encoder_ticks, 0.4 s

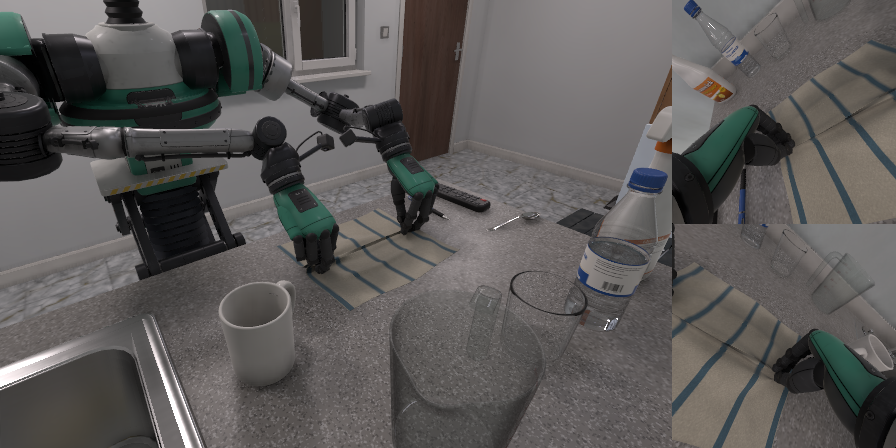R joints 85 4 -95 83 -136 75 -93, 511 128 925, 0 6 -100, 100 2 0, 0, tips 15 38 125, 24 48 125, 6 50 125, -10 40 63, -21 39 57. L joints 17 56 -12 111 45 -69 28, 507 329 925, 1 -5 -100, -100 -4 -1, 0, tips 15 -44 124, 23 -49 125, 6 -49 125, -10 -40 63, -21 -40 57. Torso joints 291. Camera 944 -139 1282, -72 50 -49, 58 82 -2
3018,2098,964,2997,505,2904,991,0,15,38,125,24,48,125,6,50,125,-10,40,63,-21,39,57,2244,2688,1912,3307,2563,1263,2372,0,15,-44,124,23,-49,125,6,-49,125,-10,-40,63,-21,-40,57,291

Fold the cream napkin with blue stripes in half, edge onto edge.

3016,2098,962,2994,504,2903,991,0,16,52,121,22,44,123,5,45,123,-10,40,59,-21,39,54,2243,2686,1909,3302,2562,1265,2369,0,16,-54,121,22,-43,124,6,-44,123,-10,-40,59,-21,-40,54,291
